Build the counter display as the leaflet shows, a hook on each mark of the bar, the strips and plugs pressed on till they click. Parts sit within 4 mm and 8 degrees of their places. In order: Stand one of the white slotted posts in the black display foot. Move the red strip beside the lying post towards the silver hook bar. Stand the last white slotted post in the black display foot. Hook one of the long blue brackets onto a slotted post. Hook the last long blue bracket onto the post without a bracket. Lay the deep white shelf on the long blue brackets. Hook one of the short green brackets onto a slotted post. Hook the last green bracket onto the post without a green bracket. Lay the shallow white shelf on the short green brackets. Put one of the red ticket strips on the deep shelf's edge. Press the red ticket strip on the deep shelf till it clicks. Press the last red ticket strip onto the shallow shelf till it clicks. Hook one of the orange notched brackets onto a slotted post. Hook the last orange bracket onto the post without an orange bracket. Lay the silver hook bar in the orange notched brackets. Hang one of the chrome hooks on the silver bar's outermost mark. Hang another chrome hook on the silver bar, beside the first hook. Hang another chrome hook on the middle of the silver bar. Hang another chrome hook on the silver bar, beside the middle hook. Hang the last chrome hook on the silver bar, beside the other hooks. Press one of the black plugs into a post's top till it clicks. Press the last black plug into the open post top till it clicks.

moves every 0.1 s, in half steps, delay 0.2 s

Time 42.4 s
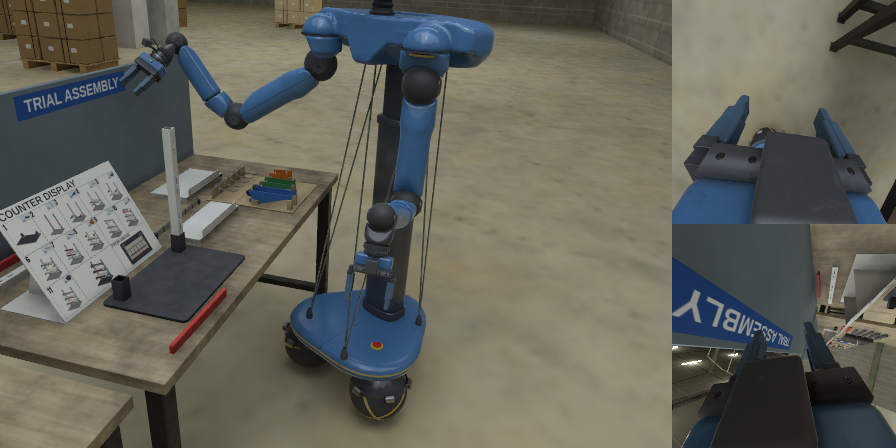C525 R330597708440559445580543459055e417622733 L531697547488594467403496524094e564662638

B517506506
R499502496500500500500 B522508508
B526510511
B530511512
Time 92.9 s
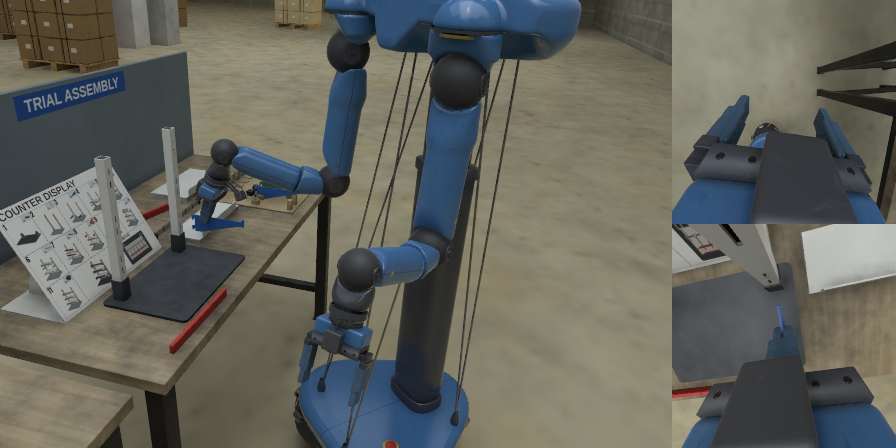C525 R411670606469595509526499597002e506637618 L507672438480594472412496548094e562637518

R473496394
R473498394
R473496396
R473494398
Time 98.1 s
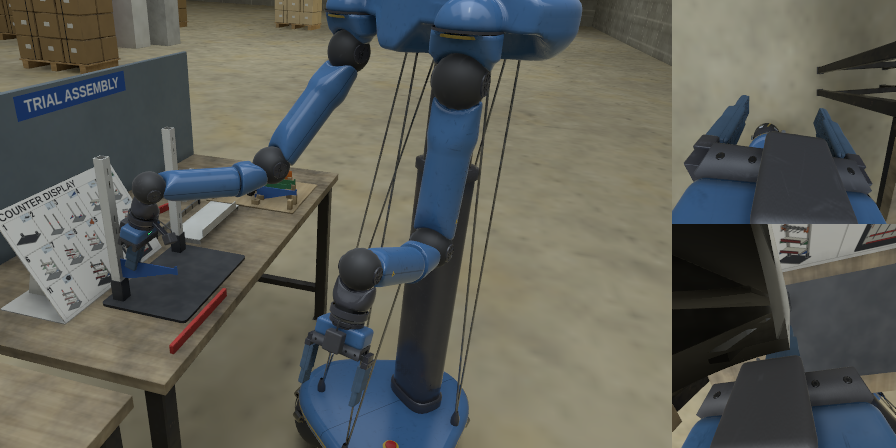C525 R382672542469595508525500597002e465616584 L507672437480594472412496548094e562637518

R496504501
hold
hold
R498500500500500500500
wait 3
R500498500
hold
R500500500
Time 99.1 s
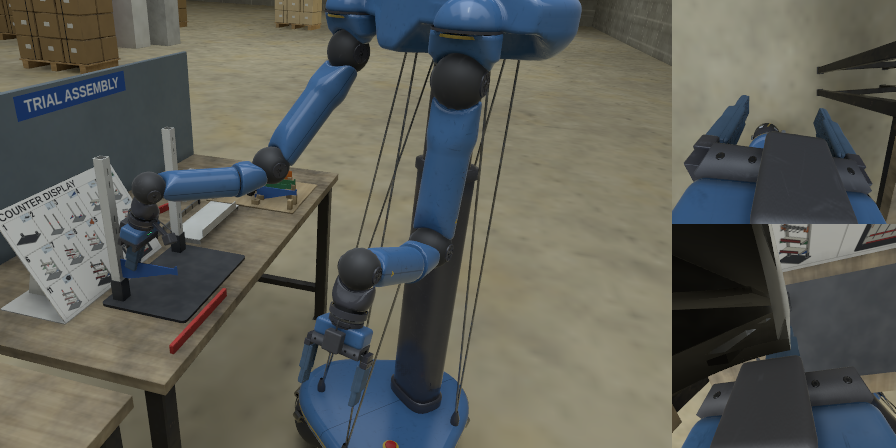C525 R382672542470595508526500597002e465616584 L507672438480594472412496548094e562637518

hold
R500498500
hold
hold
hold
R500500500500500500522
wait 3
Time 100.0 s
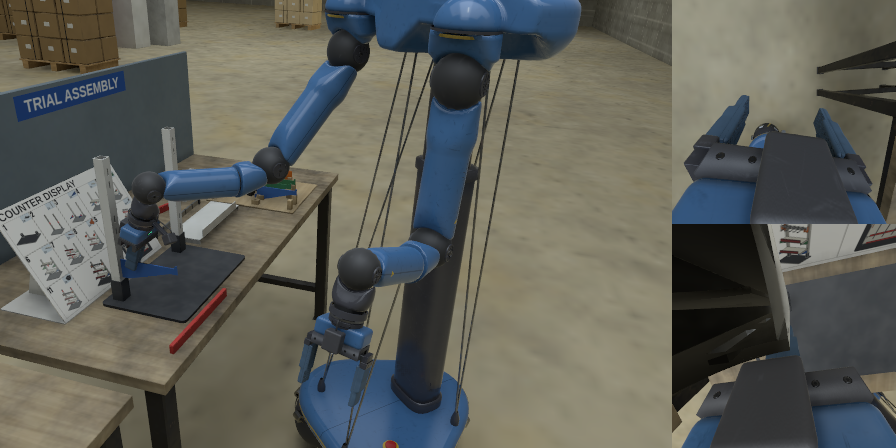C525 R382672542470595508526500597002e465616584 L507672438480594472412496548094e562637518

hold
hold
R502498500
R506484499500500502500
R514468498
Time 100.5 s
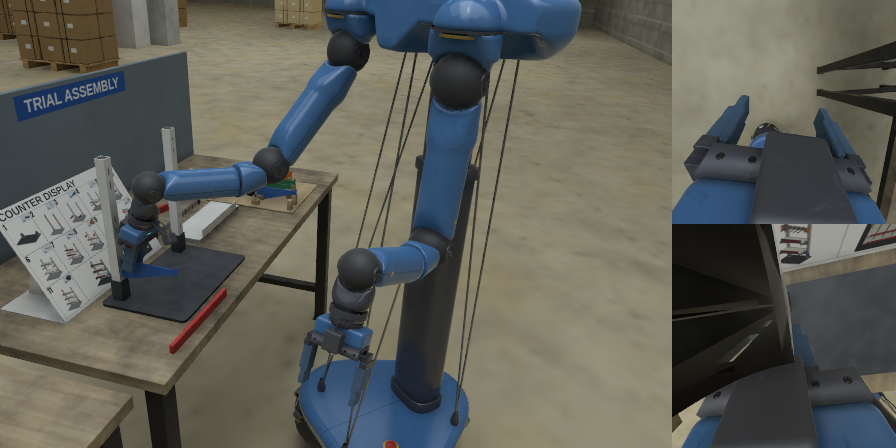C525 R382672542470595508526500597024e465616584 L507672438480594472412496548094e562637518

R529454498
R540446501
R544456534501500496500
R541474576501500494500
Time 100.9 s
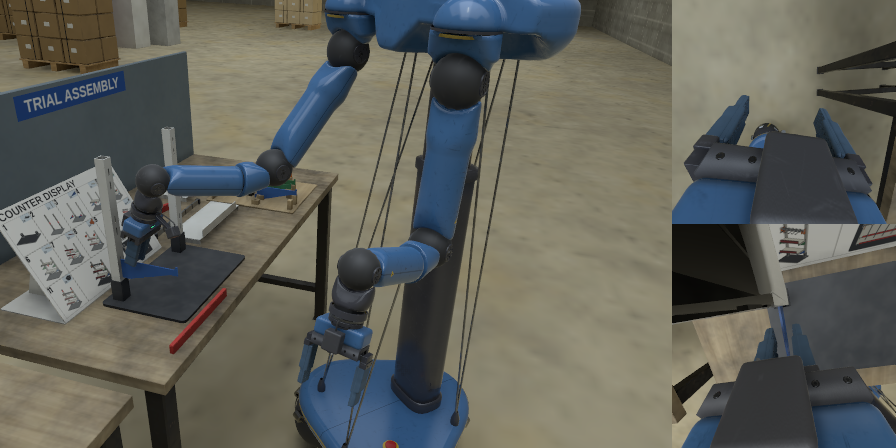C525 R385666542469595508526500597024e467618585 L507672438480594472412496548094e562637518

R534488599501502494500
R531494605501502494500
R531498603501500494500
R532502601501500494500
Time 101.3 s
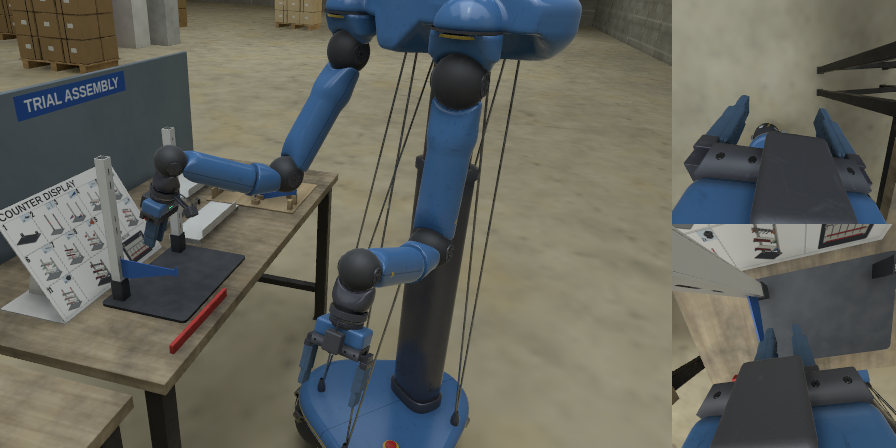C525 R394659555471595508526500597024e475625593 L507672437480594472412496548094e562637518

R532502601501500494500
R531502603
R531506605501502496500
R533510605501502496500
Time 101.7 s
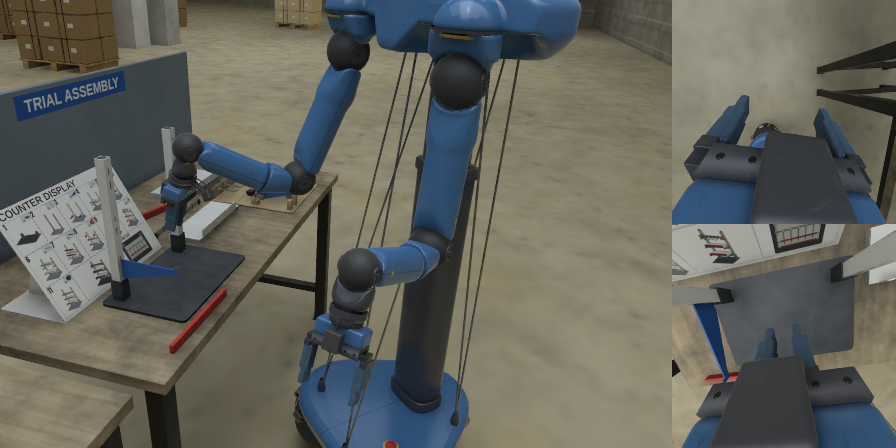C525 R401659577475597507526499597024e483631604 L507672438480594472412496548094e562637518

R532508601498500498500
R532508599498500498500
R530508599
R528508598500500498500
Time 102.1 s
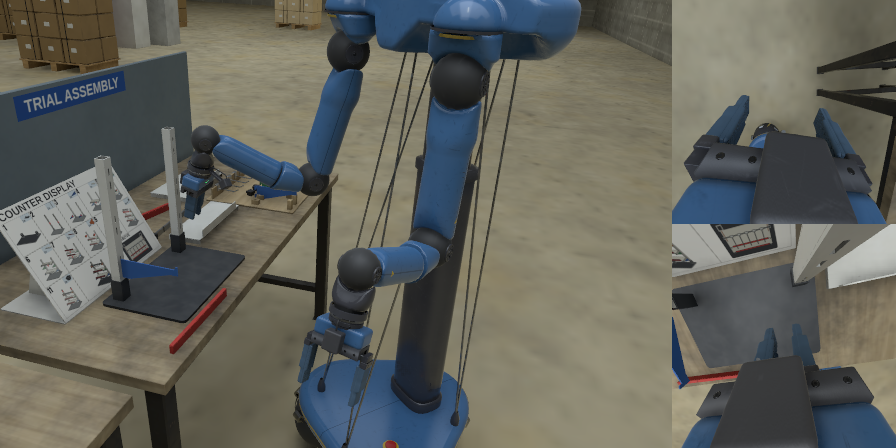C525 R408660599477597506526500597024e492635614 L507672438480594472412496548094e562637518

R530508599
R532510601500500500500
R532510599498500502500
R532508597
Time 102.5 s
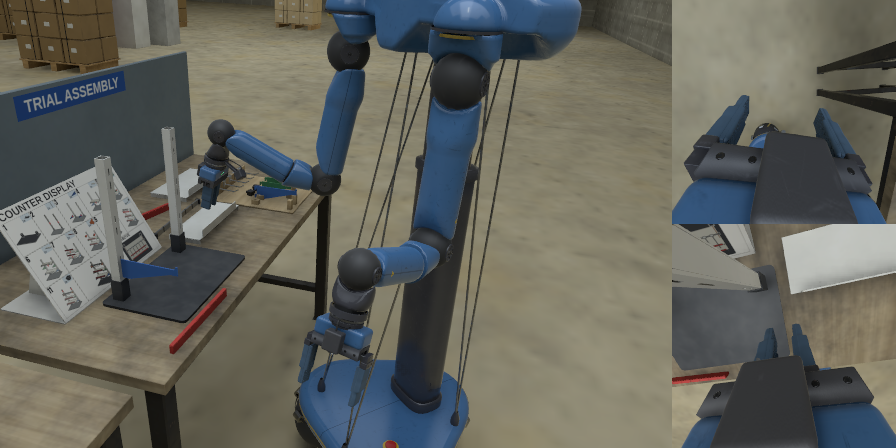C525 R415662624478597505526501597024e503637619 L507672438480594472412496548094e562637518

R532510597
R530510599502500502500
R530510599
R530510599502500502500
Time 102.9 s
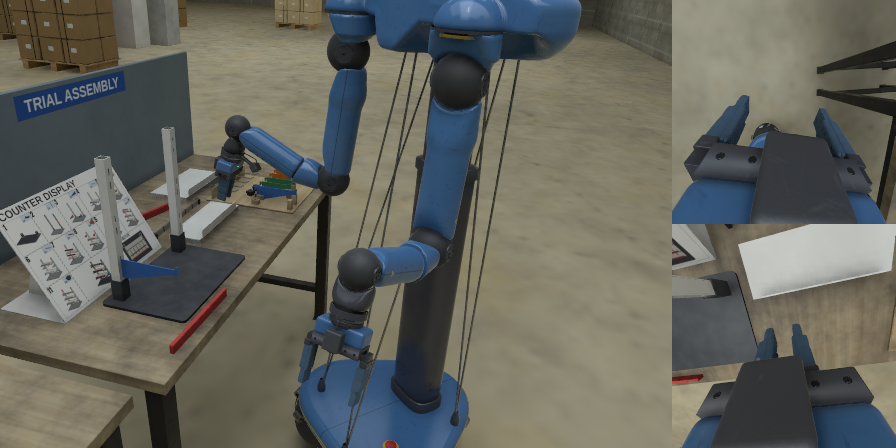C525 R421664643477597504525502597024e506637620 L507672438480594472412496548094e562637518

R530512601501500504500
R532512601
R530512601502500502500
R526512600503500504500
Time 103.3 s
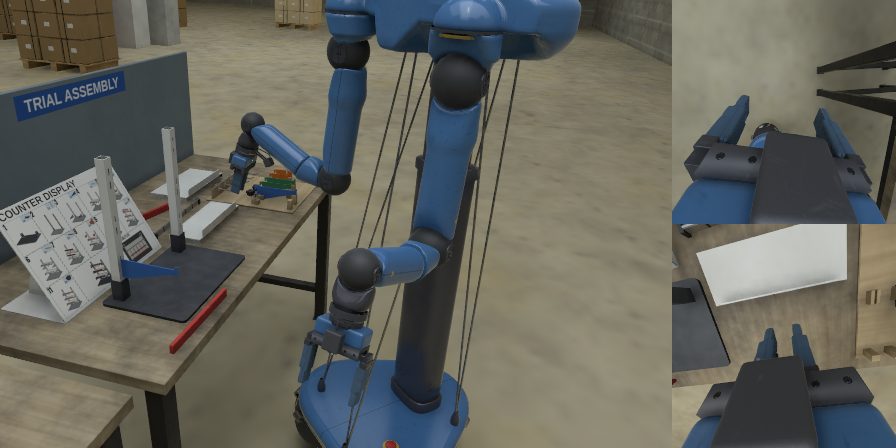C525 R428667665475597504525503597024e507637622 L507672438480594472412496548094e562637518

R528510600503500504500
R532510601503500504500
R533510601504500502500
R530508601506500503500
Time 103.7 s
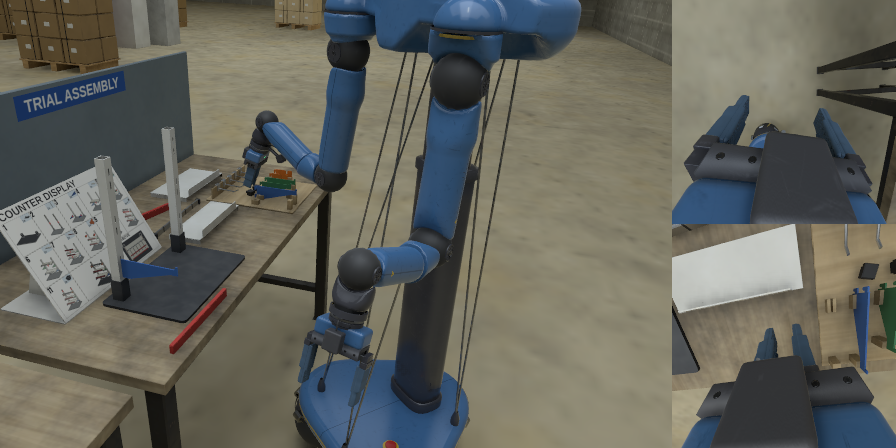C525 R434669686472596504524503597024e504637628 L507672438480594472412496548094e562637518

R524504584506502503500
R518502561504502502500
R512500534
hold
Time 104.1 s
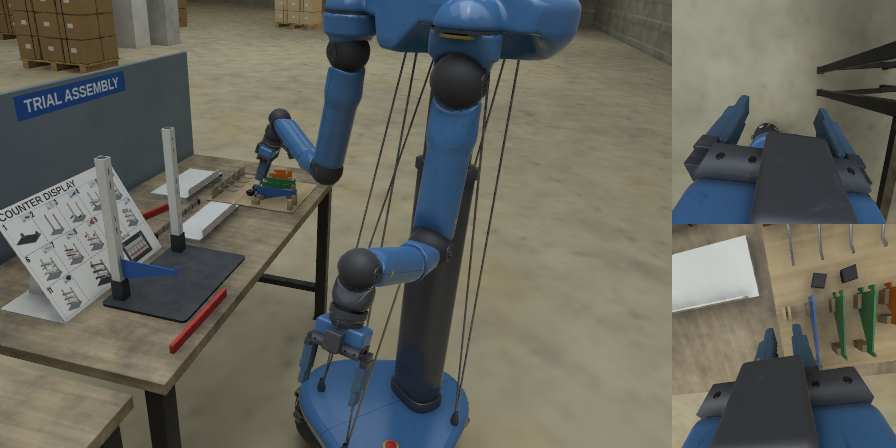C525 R441671707469595507525501597024e501635637 L507672438480594472412496548094e562637518

hold
hold
hold
hold
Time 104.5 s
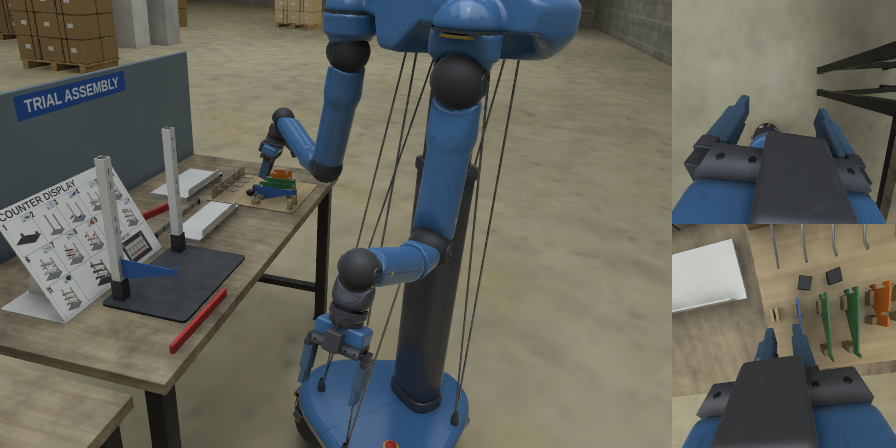C525 R443671712468595508525500597024e500634639 L507672438480594472412496548094e562637518

R500520518
R502538533
R502546534
R500544528
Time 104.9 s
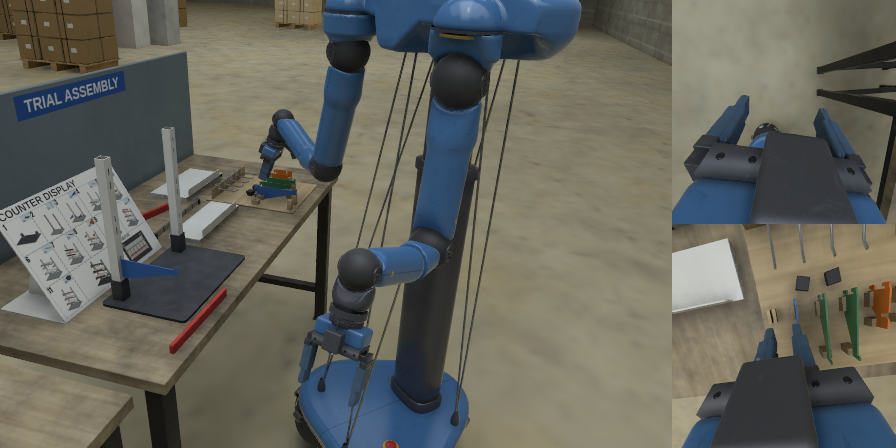C525 R442674714469595508525500597024e500634640 L507672437480594472412496548094e562637518

R500538518
R499530508
R498530502
R496528499
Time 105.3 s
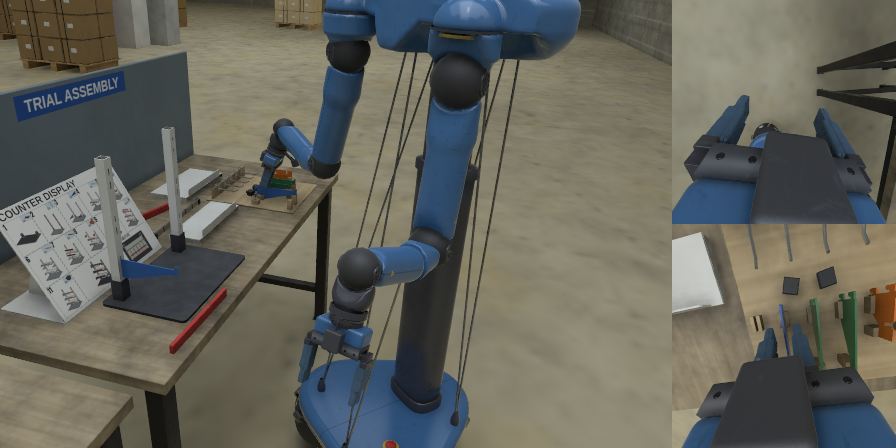C525 R442683719469595508525500597024e499633644 L507672438480594472412496548094e562637518

R496518499
hold
hold
hold
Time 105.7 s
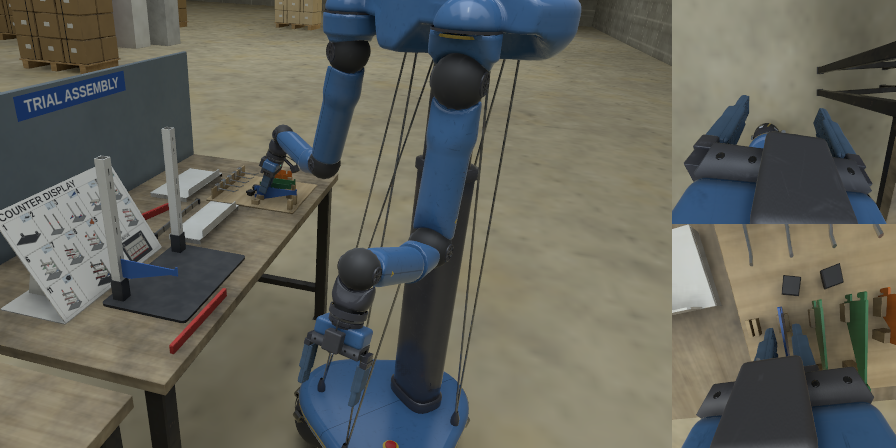C525 R442688719469595508525500597024e499633644 L507672438480594472412496548094e562637518

hold
R500498500500500500476
hold
R500500500
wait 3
